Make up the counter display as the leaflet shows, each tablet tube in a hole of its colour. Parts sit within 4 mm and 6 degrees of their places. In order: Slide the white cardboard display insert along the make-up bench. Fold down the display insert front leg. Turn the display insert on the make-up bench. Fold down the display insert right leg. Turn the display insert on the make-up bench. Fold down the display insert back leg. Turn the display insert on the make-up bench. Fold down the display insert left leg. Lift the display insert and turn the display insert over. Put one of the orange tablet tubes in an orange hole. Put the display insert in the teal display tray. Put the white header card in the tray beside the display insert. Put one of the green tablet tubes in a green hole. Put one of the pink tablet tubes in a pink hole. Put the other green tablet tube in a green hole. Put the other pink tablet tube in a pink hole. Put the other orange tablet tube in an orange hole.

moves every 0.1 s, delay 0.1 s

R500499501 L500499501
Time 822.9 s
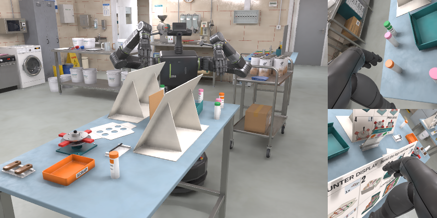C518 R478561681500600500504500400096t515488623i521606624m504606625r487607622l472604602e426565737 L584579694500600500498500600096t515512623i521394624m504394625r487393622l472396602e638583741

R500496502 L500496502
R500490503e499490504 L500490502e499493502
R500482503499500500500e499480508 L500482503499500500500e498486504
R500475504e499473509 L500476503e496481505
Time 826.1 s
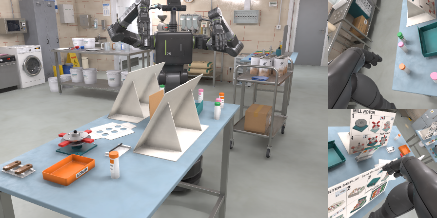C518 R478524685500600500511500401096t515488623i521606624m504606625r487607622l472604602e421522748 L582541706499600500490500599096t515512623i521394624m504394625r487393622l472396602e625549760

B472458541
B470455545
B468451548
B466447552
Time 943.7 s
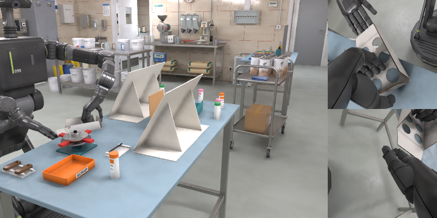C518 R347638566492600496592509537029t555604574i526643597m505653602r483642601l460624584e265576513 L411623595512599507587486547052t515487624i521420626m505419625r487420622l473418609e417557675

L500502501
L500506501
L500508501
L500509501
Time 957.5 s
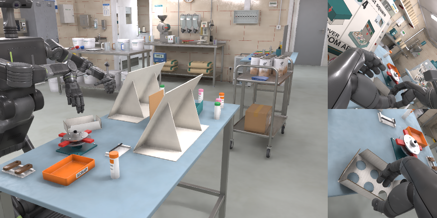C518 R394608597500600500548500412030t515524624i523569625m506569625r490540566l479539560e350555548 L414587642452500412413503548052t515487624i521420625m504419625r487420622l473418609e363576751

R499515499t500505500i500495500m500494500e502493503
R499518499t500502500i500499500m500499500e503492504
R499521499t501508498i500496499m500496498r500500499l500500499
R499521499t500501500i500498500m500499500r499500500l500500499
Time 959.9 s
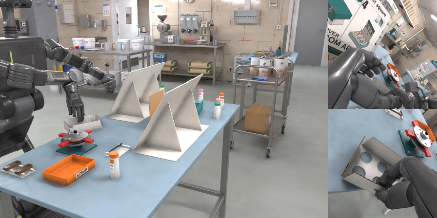C518 R394622597500600500548500412000t515542623i524552625m506553624r490540563l479539556e350556549 L414587642452500412413503548052t515487624i521420625m504419625r487420622l473418609e363576751

Rr500500497l500500498
hold
Rr500501497l500501498
Lt500503501i500496501m500505498r500501500
Lt500510501i498488501m500518489r500515495l501507500
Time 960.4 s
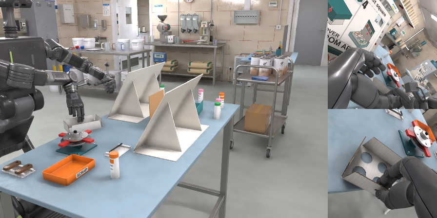C518 R394622597500600500548500412000t515542623i524552625m506553625r490540558l478540553e350556550 L414587642452500412413503548052t515487624i521420625m504420625r487420622l473418609e363576751

Ri494478488r500501499l500501498 Lt500519500i496480500m501531471r501534478l504528493
Lt500521498i495480497m502531457r502537458l506543472
Lt500516498i496487497m502517463r503523454l505535456
Rr500501499 Lt500509498m501506478r502509469l503516462
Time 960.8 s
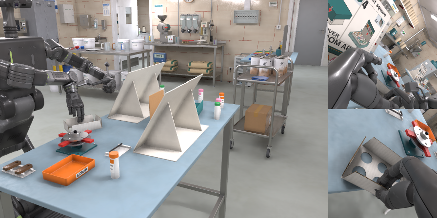C518 R394622597500600500548500412000t515542623i524552625m506553625r490541557l478541551e350556550 L414587642452500412413503548066t515507624i517398625m505454590r489457591l477455593e363576751

Lm500501492l500501478
Li500496499m500501496r500500497l500500494
R499498499 Lt500498501i500503501r500499496l500499496
R499493499 Lt500492502i500509501
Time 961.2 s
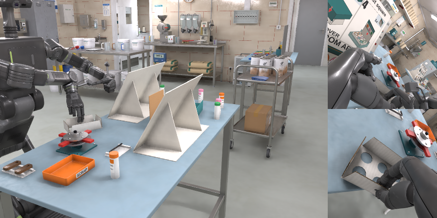C518 R394622597500600500548500412000t515542623i524552625m506553625r490542556l478542551e350556550 L414587642452501412413503548071t515512623i515396624m506456575r490460569l478462562e363576751

R499485499 Lt500489501i500511501r500500497
R500475500e504476501 Lt500487501i500511500
R500469500500499499500 Lt500490500i500509499
R499470499503497496500 Li500511500
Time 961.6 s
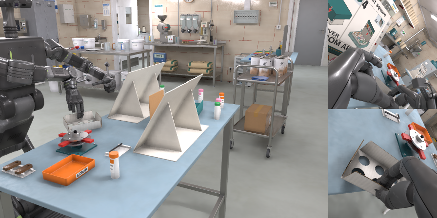C518 R394615597500600500548500412000t515542623i524552625m506553625r490542556l478542551e351552549 L414587642452501412413503548052t515500626i515409626m506456574r490460566l478461560e363576751

R497475497506496493500 Lt500497498i500512500
R496479494508495490500 Lt500492499i500512500
R495482493509494489500 Lt500489500i500512500
R494484492509494488500 Lt500488500i500507500
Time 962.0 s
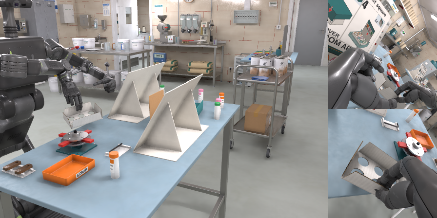C518 R394605596510599508553501415000t515542623i524552625m506553625r490542556l478542551e348545543 L414587642452500412413503548037t515492624i515424625m506456574r490460566l478461560e363576750

R493485491509494488500 Lt500489500i500505500
R493487490509494489500 Lt500490500i500504500
R493488490509494489500 Lt500501500i500502500
R493489490508494489500 L499499496t501491498i501514497m500500499r500500499l501500499e500505498
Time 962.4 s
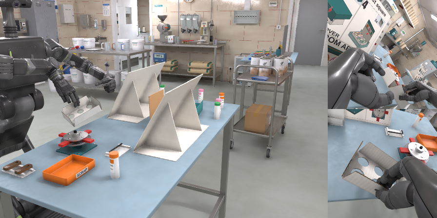C518 R392599594525594522561502421000t515542623i524552625m506553625r490542556l478542551e339544531 L414587642452501412413503548021t515479624i516430626m506456574r490460566l478461560e363576750

R492490489508494489500 L498499491t500499500i500501500m500500501r500500501l501500500
R492492489509493489500 L497499485t500496500i499499500m500500501r500500501e502512493
R493493490509494489500 L496499482t500499500i500498500m500500501r500500501e503514491
R494494491510494489500 L496500480t501486497i502513496m500500497r500500497l500500498e503516490
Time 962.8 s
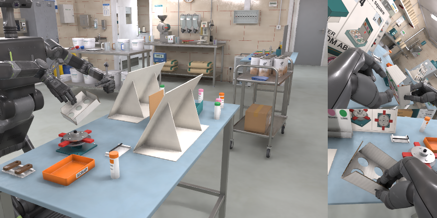C518 R389595590536587535568501427000t515542623i524552625m506553625r490542556l478542551e328545521 L414587639452500413413503548017t515477624i515433625m506456575r490460567l479461560e363578749

R494494492511495490500 L496500480t500499500i500498500m500500499r500500499l500500499e504515490
R495494492512496490500 L496499480t500496500i500502500e505513489
R495495492512496491500 L496499480t499506502i498490503m500500502r500500501l500500501e505513489
R495495492512496491500 L496499480i499495501r500500501e506512489
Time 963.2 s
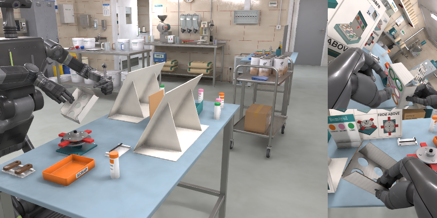C518 R388592588545574549573502431000t515542623i524552625m506553625r490542556l478542551e314549513 L412587631451500413413503549010t516471624i516437624m506456573r490460565l479461559e365584745

R495495493512496491500e460527489 L496500480
R496495494512496492500e455549496 L496500482
R496497493510497493500e454558503 L496500484500500501500
R496498492509497493500e457552508 L496499485
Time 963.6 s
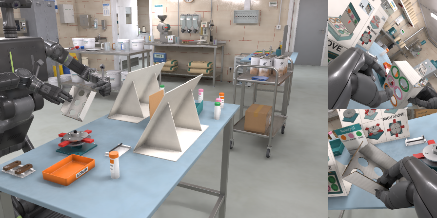C518 R386590586549560563577504436000t515542623i524552625m506553625r490542556l478542551e299560509 L411588623451500413413503549015t515475625i515432625m506456575r490460566l479461559e368588741

R496498492510497492500e459541510 L496499483
R496498492512497491500e461533510 L497500481
R497497492512497490500e464526510 L497499480
R497498493512496490500e469521510 L496499480
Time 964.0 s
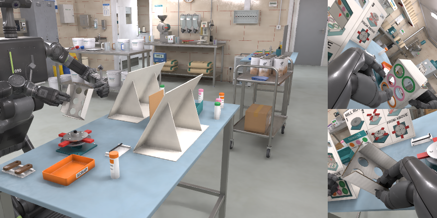C518 R384589583552545572580504440000t515542623i524552625m506553625r490542556l478542551e282578512 L409588617451500413413502549016t515475625i515432625m506456575r490460566l479461560e372589738

R497498494512496491500e472516510 L496499480
R497499494513496491500e476515511 L496500480
R497499494513496491500e478515512 L497500480
R497500494512496491500 L497500480
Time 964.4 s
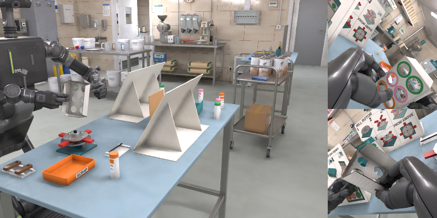C518 R383587581552525581584503445000t515542623i524552625m506553625r490542556l478542551e271585516 L407588609451500413413502549016t515475625i515432625m506456575r490460566l479461560e377590733

R497500494512496491500 L496500480501500500500
R498501495512497492500 L496500482
R498501496510497493500 L498500485
R499500497507498495500 L499500490
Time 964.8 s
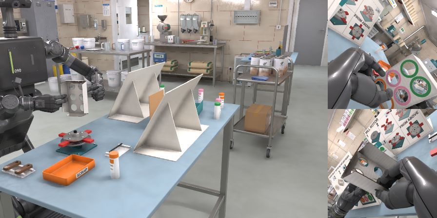C518 R382587579550506586587502450000t515542623i524552625m506553625r490542556l478542551e265589520 L406588601451500413413502549016t515475625i515432625m506456575r490460566l479461560e383589728

L499500495
hold
hold
L500499500
hold
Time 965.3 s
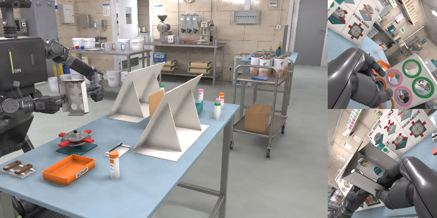C518 R382587579549501587587501451000t515542623i524552625m506553625r490542556l478542551e264590521 L406588599451500413413502549016t515475625i515432625m506456575r490460566l479461560e386589727

R500500500
R500500501
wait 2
Rt507538476i494477487m498480487r499501500
hold
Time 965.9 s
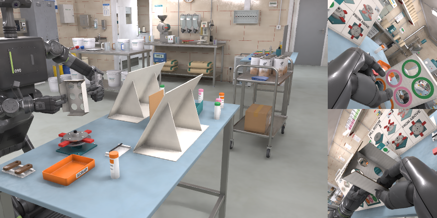C518 R382587579549501587587501451000t515542623i524552625m506553625r490542556l478542551e264591521 L406588599451500413413502549016t515475625i515432625m506456575r490460566l479461560e386588727

Lt500497500i500501500
L498500500500499500500t500496500i500502500
L496500499499496500500t501490498i501508498m500500498r500500499l500500499
L494500497499493499500t500499500i500502500m500500499r499500500l501500500
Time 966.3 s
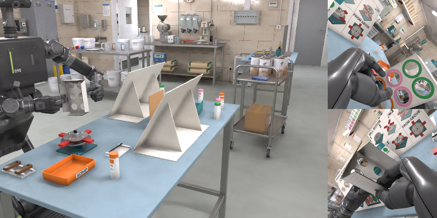C518 R382587579549501587587501451000t515542623i523552625m507553625r490543556l478542551e264591521 L405588599452500412412502548012t515472625i515433625m506456575r490460566l479461559e386588727

L491500495498491499500t500495499i500504499r500500499
L490499493498490498500t499504501i499497501m500500501r500500501
L489500491498489499500i499499501
L490499489499489499500
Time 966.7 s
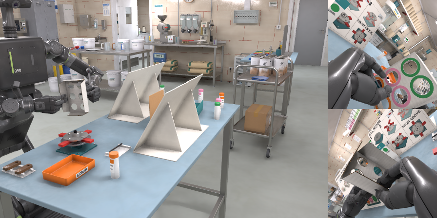C518 R382587579549501587587501451000t515542623i523552625m507553625r490543556l478542551e264591521 L402588597464499407407504536008t515469624i515436625m506457574r490460566l479461559e386589726

L491500487499490499500
L493500486499492499500
L494500485
L495499485500498499500
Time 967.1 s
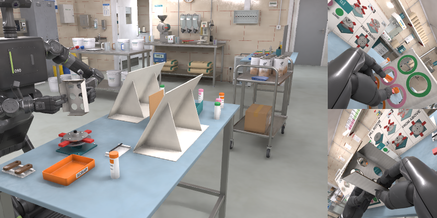C518 R382587579549501587587501451000t515542623i523552625m507553625r490543556l478542551e264591521 L399588592476498403403506524011t515472625i515435626m506457574r490460566l479461560e387592721

L496499484
L497500486500500500500
L498500490
L499499495
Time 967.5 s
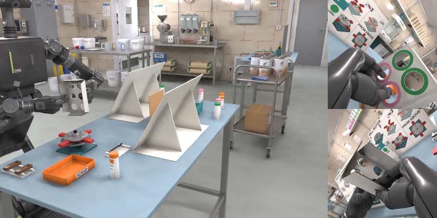C518 R382587579549501587587501451000t515542623i523552625m507553625r490543556l478542551e264591521 L397588586476498403403506523011t515472625i515435626m506457574r490460566l479461560e389595714

L500499498
hold
hold
L500499500
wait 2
L501499501
hold
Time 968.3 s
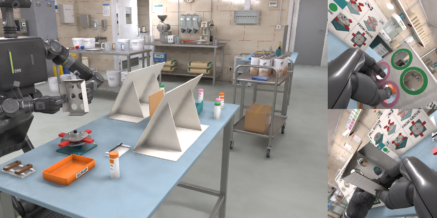C518 R382587579549501587587501451000t515542623i523552625m507553625r490543556l478542551e264591521 L397588585476498403403506523011t515472625i515435626m506457574r490460566l479461560e389596713

hold
hold
Lt500495500i500506500
Lt500494500i501507500
Lt500494500i501507500
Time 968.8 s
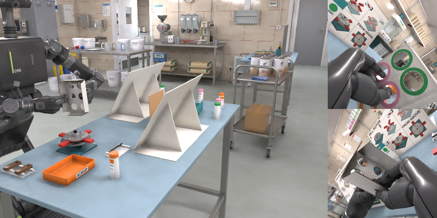C518 R382587579549501587587501451000t515542623i523552625m507553625r490543556l478542551e264591521 L397588585476498403403506523010t515471625i515436626m506457574r490460566l479461560e389595713

Lt500495500i501507500
Lt500500499
Lt501487496i502514495m500500499r500500499l500500499
Lt504470487i506529485m500500497r500500497l500500498
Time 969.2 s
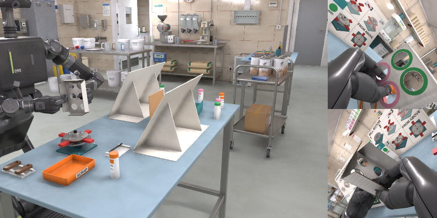C518 R382587579549501587587501451000t515542623i523552625m507553625r490543556l478542551e264591521 L397588585476498403403506523003t515467625i516442627m506457574r490460566l479461560e389595713

Lt506456476i509539473l500500497
Rt508538477i494478488m498479487 Lt505461476i507531477m500500497r500500497
Lt505462477i507530478m500500497r500500497l501500497
Lt506462477m500500497r500500497
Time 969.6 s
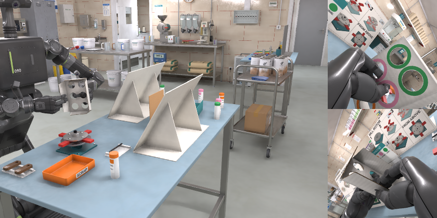C518 R382587579549501587587501451000t515542623i524552625m507553625r490543556l478542551e265591521 L397588585476498403403506523000t515461623i518453622m506456571r490460563l479461557e389595713

Lm500500497r500500497l501499498
Lt506462477i507531478m500500497r500500497l500500498
Lm500500497l500500498
Lm500500497r500499497l500500498
Lm500500497l500499498
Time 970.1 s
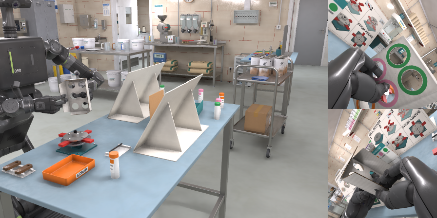C518 R382587579549501587587501451000t515542623i524551625m505553625r490543556l478542551e265591521 L397588585476498403403506523000t515460623i518452622m506456566r490460559l479460553e389595713

Lt506465481i507529481
Lt503483493i503514493m500500499r500500501l501500500
Lt500501500i501500500m500500502r500501501l500501501
Lt500501500i500499500
Lt500501500i500499500
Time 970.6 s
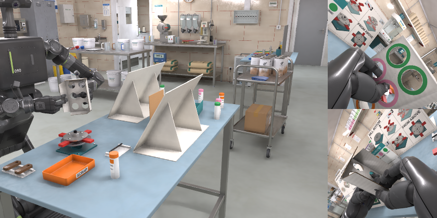C518 R382587579549501587587501451000t515542623i524552625m505553625r490543556l478542551e265591521 L397588585476498403403506523000t515461623i517451623m506456564r491460558l479460552e389595713

Lt500501499i500498499
Lt500502500i500497500
Lt500508500i498490501m500501503r500500503l500500502
Lt501509501i498488502m500501505r500500504l501500505
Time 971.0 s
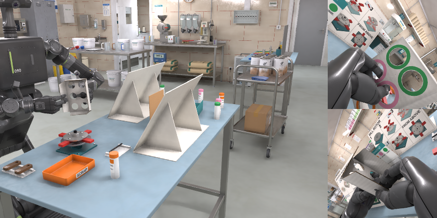C518 R382587579549501587587501451000t515542623i524551625m505553625r490543556l478542551e264591521 L397588585476498403403506523000t514464623i518449622m506456566r491460558l478461553e389595713

Li498489502m500500505r500501504
Lt500502501m500500505r499499504
Li499497501m500500502r500499504l500500502
Lm500500502l500500502
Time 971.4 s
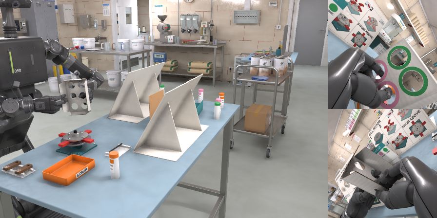C518 R382587579549501587587501451000t515542623i524551625m505553625r490543556l478542551e264591521 L398588585476498403403506523011t515473624i516437625m507457572r490461563l479461557e389595713

Li500499500r500500502
hold
hold
Lm500500501
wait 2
L500499501500498500500
L499499502500496500500
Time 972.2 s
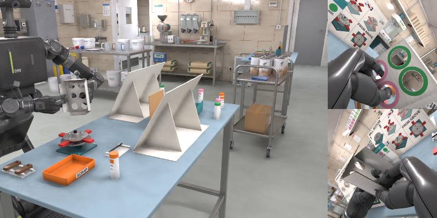C518 R382587579549501587587501451000t515542623i524551625m505553625r490543556l478542551e264591521 L397588585476498403403506523011t515472624i515435625m507457574r490460566l479461559e389595713

L498500504499494500500
L498500505499492499500
L499500505499491499500
L499499504500491499500
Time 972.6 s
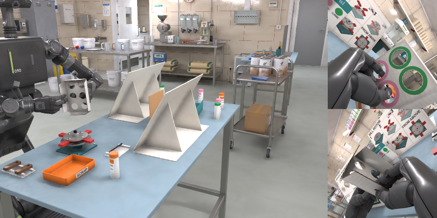C518 R382587579549501587587501451000t515542623i524551625m505553625r490543556l478542551e264591521 L397588586484497401402507516011t515472624i515435625m507457574r490460566l479461559e387598713

L499499503500493500500
L499499502500494500500
hold
hold
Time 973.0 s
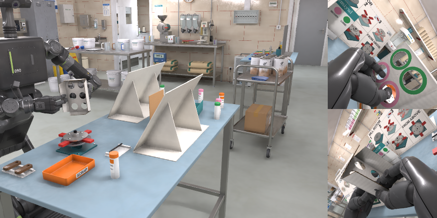C518 R382587579549501587587501451000t515542623i524551625m505553625r490543556l478542551e264591521 L397588588494497400400508505011t515472624i515435625m507457574r490460566l479461559e384601711

hold
Ri493477487m499479486 Lt500495500i500503500
hold
Lt500495500i500503500
Lt500496500i500504500
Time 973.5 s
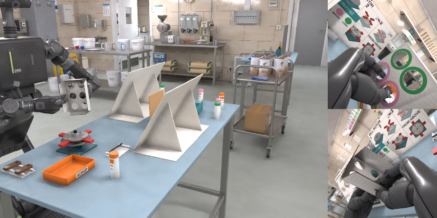C518 R382587579549501587587501451000t515542623i524551625m506553625r490543556l478542551e264591521 L397588588495497400400508504007t515469624i515437625m507457574r490460566l479461559e384601711

hold
Lt500499500i499500500
Lt501495499i501503499m500500499r500500499l500500499
Lt501495498m500500497r500500497l500500497
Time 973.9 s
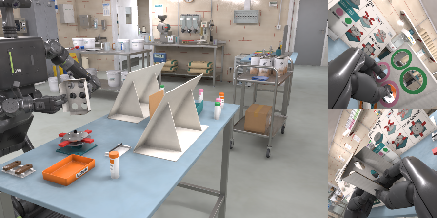C518 R382587579549501587587501451000t515542623i524551625m506553625r490543556l478542551e264591521 L397588588495497400400508504004t515466625i515439625m507457574r490460566l479461559e384601711

Li501504499
Lt500496499m500500497r500500497
Lm500500497r500499498l500499498
Lr500499498
Lm500500498
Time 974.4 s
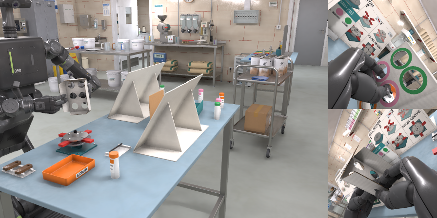C518 R382587579549501587587501451000t515542623i524551625m506553625r490543556l478542551e265591521 L397588588495497400400508504002t515465624i516440625m507456570r490460562l479460556e384601711

Lr500499499
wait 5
Lt500495499m500500499r500500499
hold
Li500503499l500500499
hold
Li500504499m500500499
L501499500500501500500
L501499499500503500500t501495498r500499499
L502499498500505500500t501494498
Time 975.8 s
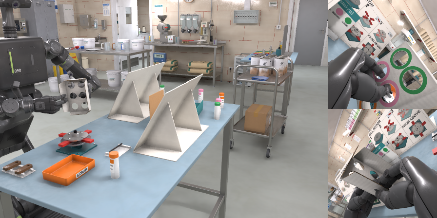C518 R382587579549501587587501451000t515542623i524551625m506553625r490543556l478542551e264591521 L397588588495497400400508505001t515464624i516441625m507456567r490459560l478460554e384601711

L501500498500506500500m500500499l501500499
L501499498500506500500
L502499497501507500500
L502499497501508500500
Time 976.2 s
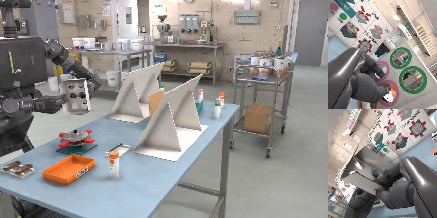C518 R382587579549501587587501451000t515542623i524551625m506553625r490543556l478542551e264591521 L397588587487497401401508512000t515464624i516441625m507456567r490458559l479460554e386599712

L501500497501508500500i500504499
L501500497500507499500t501494498i501505499m500499499r499500499
L501500497500507499500l500499499
L501499496501508500500
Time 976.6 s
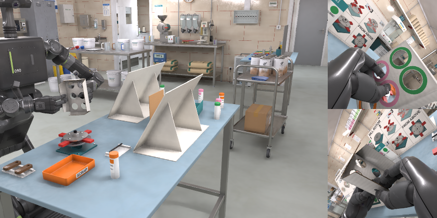C518 R382587579549501587587501451000t515542623i524551625m506553625r490543556l478542551e264591521 L397588585477498403403508523000t515464624i516442625m507456566r490458559l479460553e389596713

L501499496501508500500t500494499m500500499r500500499
L501499496501507500500
L501499497500507500500
L501499497500507500500t500493498
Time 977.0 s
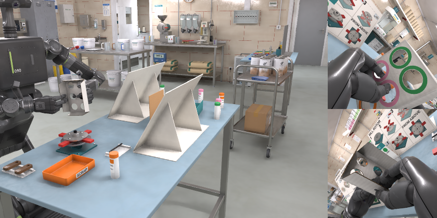C518 R382587579549501587587501451000t515542623i524551625m506553625r490543556l478542551e264591521 L397588584467499406406508533000t516463624i516443625m507455565r490458558l479459553e391593713

L500500497501508499500t500494498i500503499
L500499496501508499500t500495498i500502499
L500499496501507500500t500496499m499500501r500500501l500501501
L500499496500507500500m499500502
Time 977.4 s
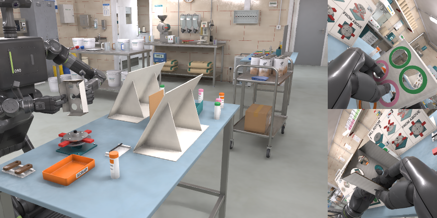C518 R382587579549501587587501451000t515542623i524551625m506553625r490543556l478542551e264591521 L397588582457500410410508543000t515463624i516443625m507456565r490458558l479459552e393592713

L500499497501507500500t500494498i500503499
L499499497501508500500m500501500
L499499497501508500500m500500499r500500499l500499499
L499500496500507500500i501504499
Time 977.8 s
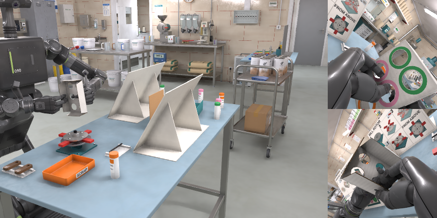C518 R382587579549501587587501451000t515542623i524551625m506553625r490543556l478542551e264591521 L396588581448501414415508552000t515462624i516443624m506456566r490458559l478460553e395591711

L500499496500507499500t501495499m500499499
L500499497500507499500
L500499498501506500500i500502500m500500499
L499499498501504500500r500499499
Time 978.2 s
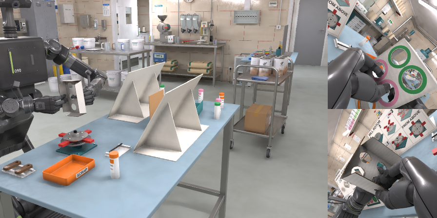C518 R382587579549501587587501451000t515542623i524551625m506553625r490543556l478542551e264591521 L396588580440501420420508560000t515462624i517445624m506455565r490458558l478459552e395591709

L500499499500502500500
L500500499500501500500t500497499i500501500m500500501l501500500
Lt500498500i500499500m500500502r500501501l501501501
Lt500499500m500500503r500501503l501501502
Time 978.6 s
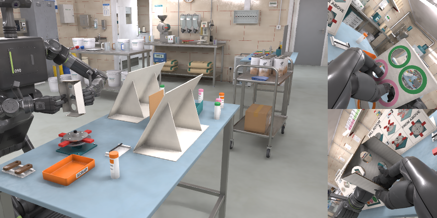C518 R382587579549501587587501451000t515542623i524551625m506553625r490543556l478542551e264591521 L395588579437501423423508563000t515462624i516444625m506456564r490457557l478459552e396591708

Lt500499500i499499500m500501503l500501503
Lm500501503r500501503
L500499501t500499499i500499500m500501503r500501503l500501502
L500499502500497500500i500499500m500500503l501501502
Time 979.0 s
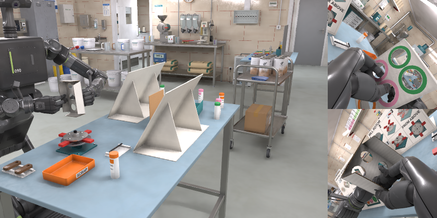C518 R382587579549501587587501451000t515542623i524551625m506553625r490543556l478542551e264591521 L395588579437502423423507563000t515463624i516443625m506456568r490459560l478460555e396591708

L500499503499495500500r500500502
L500499504499494500500t500502501i500499501m500500505r500501503l500500504
Rt508538477i493476486 L500499500500500500500t500502501m500500502r500501503l500500502
Lm500500502r500500502l500500502
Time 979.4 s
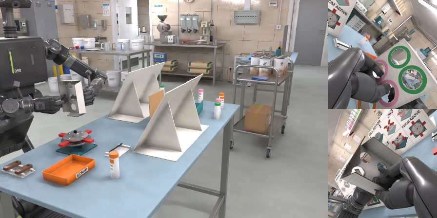C518 R382587579549501587587501451000t515542623i524551625m506553625r490543556l478542551e264591521 L396588580441501419420508559000t515463624i516442625m506457571r490459563l479461557e395591710

Lm500500501r500500501
Lm500500501
Lr500500501
hold
